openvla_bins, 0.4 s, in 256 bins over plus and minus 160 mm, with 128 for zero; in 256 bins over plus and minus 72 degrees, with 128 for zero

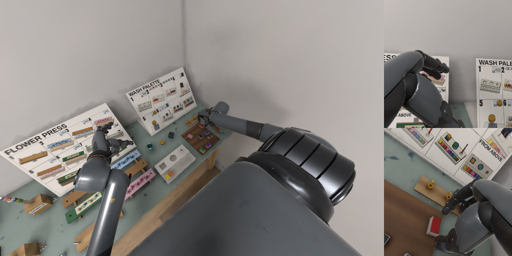R 76 -38 896, -1 60 80, -59 -65 48, 22, tips 17 20 124, 26 73 125, 6 44 75, -13 40 67. L -305 27 560, 24 -18 95, 79 60 -8, 96, tips 17 13 122, 29 -106 123, 6 -107 125, -18 -107 121. Base. Camera 1534, 0 -61 -79

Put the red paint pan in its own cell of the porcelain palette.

125 136 140 128 127 127 60 128 128 128 128 128 128 128 128 128 128 128 128 128 128 128 128 128 128 255 128 128 128 128 128 128 128 128 128 128 128 128 128 128 128
